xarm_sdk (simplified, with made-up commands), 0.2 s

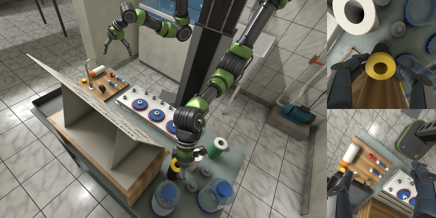R 320 -420 202, 0 0 -100, -61 79 0, 126, tips 0 -75 145, 12 74 146, -12 74 146. L 692 197 118, 0 0 -100, 82 57 0, 50, tips 0 34 145, 12 -33 147, -12 -34 147. Base. Camera 971 207 750, -60 -25 -76, -51 85 12
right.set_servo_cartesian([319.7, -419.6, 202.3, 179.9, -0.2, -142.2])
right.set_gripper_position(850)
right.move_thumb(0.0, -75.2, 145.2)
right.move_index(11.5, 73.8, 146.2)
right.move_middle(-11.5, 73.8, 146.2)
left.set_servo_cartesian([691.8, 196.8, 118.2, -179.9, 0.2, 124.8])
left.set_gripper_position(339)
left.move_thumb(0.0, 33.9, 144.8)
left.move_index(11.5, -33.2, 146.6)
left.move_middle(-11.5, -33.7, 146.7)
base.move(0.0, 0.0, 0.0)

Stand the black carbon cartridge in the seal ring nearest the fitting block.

right.set_servo_cartesian([319.5, -419.7, 202.4, 179.9, -0.1, -142.2])
right.move_index(11.5, 73.7, 146.3)
right.move_middle(-11.5, 73.7, 146.3)
left.set_servo_cartesian([686.5, 193.6, 152.8, -179.9, 0.2, 124.8])
left.set_gripper_position(239)
left.move_thumb(0.0, 10.9, 138.8)
left.move_index(11.5, -13.3, 141.7)
left.move_middle(-11.5, -13.8, 141.8)
base.move(0.3, 0.0, 0.0)
